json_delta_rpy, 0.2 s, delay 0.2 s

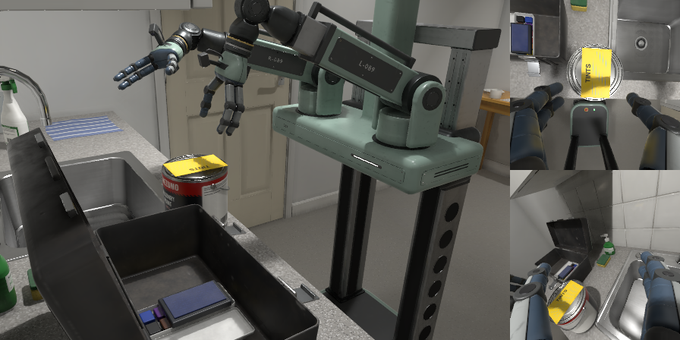R 625 -133 339, 73 61 -29, 56 -79 -25, 126, tips 0 -75 146, 12 74 147, -12 74 147. L 533 49 266, 32 -9 -94, -1 -100 9, 92, tips 0 55 145, 12 -53 146, -12 -53 146. Camera 931 858 523, -49 -78 -39, -85 52 1

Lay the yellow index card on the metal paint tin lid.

{"done": true}
